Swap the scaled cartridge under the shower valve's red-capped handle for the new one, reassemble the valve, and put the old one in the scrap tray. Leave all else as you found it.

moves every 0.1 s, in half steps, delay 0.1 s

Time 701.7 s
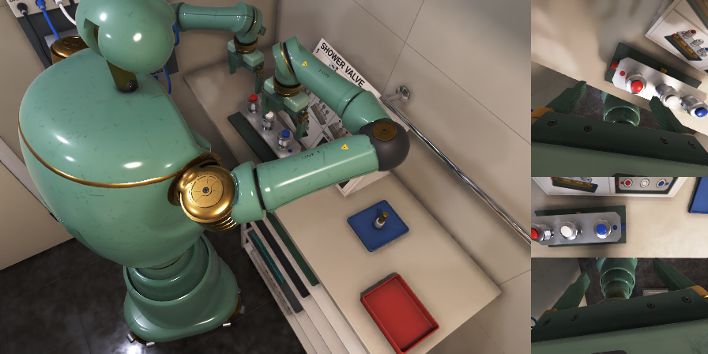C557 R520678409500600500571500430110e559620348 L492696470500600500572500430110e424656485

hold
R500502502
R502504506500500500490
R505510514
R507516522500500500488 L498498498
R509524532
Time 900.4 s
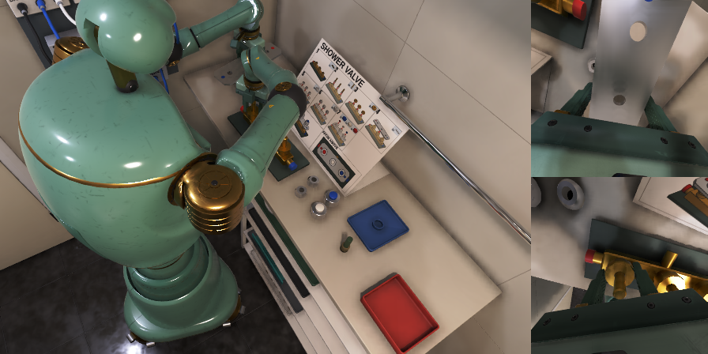C557 R500725464500600500587500451046e520646398 L494715511500600500429500570084e433674475

R498504498500568500500
R498504500500582500500
R498504500500590500500e500516498
R498504500500594500500
R498504500500594500500
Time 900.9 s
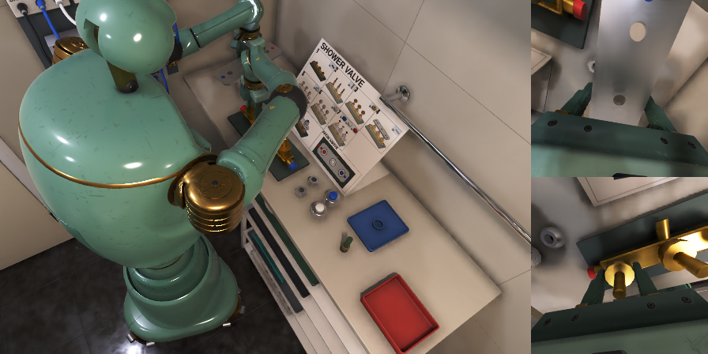C557 R500725463500600500532500405046e521648397 L494715511500600500429500570084e433674475

R496504500500594500500
R496504500500594500500
R496504500500594500500
R498502502500594500500
R498502502500594500500
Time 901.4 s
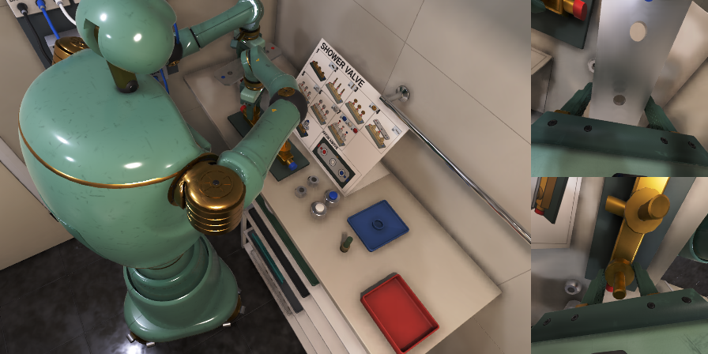C557 R500725463501600500446500416046e521650397 L494715511500600500429500570084e433674475

R498502502500594500500
R498502502500594500500
R500502502500594500500
R500502502500594500500
R500502502500594500500
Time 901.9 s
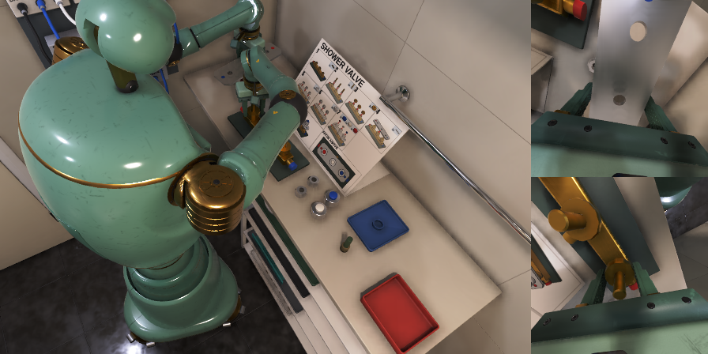C557 R500725463500600499401500490046e521652397 L494715511500600500429500570084e433674475

R500502504500594500500e498518496
R500502504500594500500
R500502504502594500500
R500502502502594500500
R500502502500594498500
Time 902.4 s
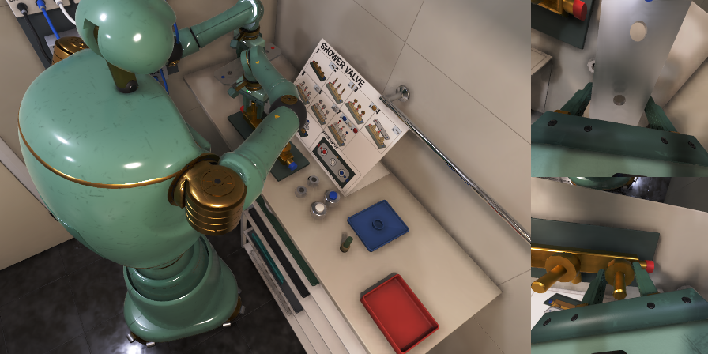C557 R500725463500600499430500571046e521655396 L494715511500600500429500570084e433674475

R502502502500594498500
R502502502500594498500
R502502500500594498500
R502502500500594498500
R502502500500592498500
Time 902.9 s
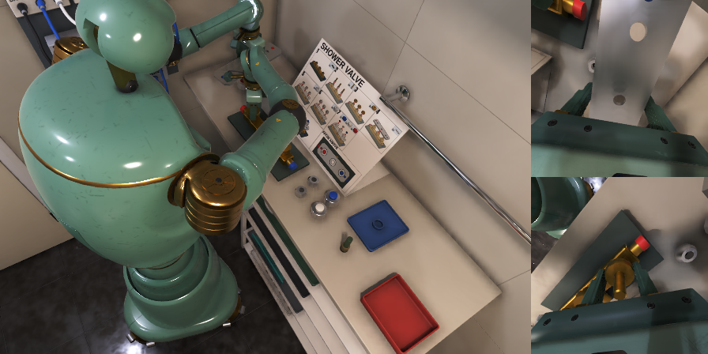C557 R500725463499600500503500600046e521657395 L494715511500600500429500570084e433674475

R502502500500586498500
R502502500500578498500
R502502500500562500500
R502502498500542500500
R502500498500522500500
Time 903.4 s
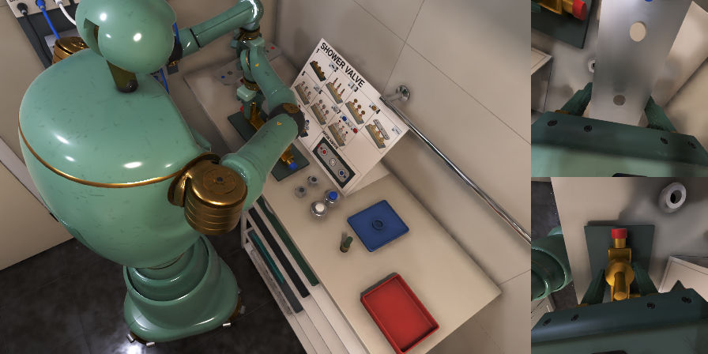C557 R500725463500600500570500571046e521660395 L494715511500600500429500570084e433674475

R502500498500508500500
hold
hold
R502500498500500500515
hold
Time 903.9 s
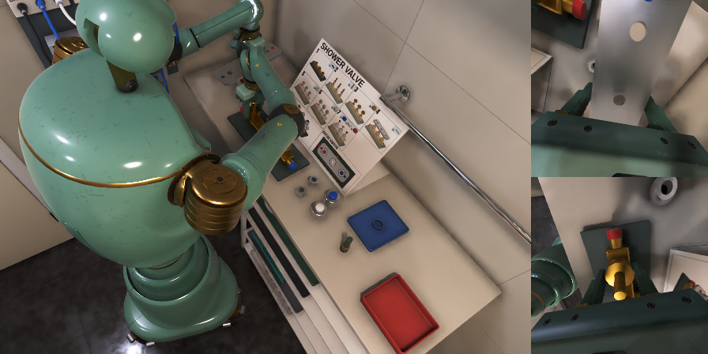C557 R500725463500600500577500564046e521660395 L494715511500600500429500570084e433674475

hold
hold
R498498500500494500500
R498498500500484500500
R498498498500472500500
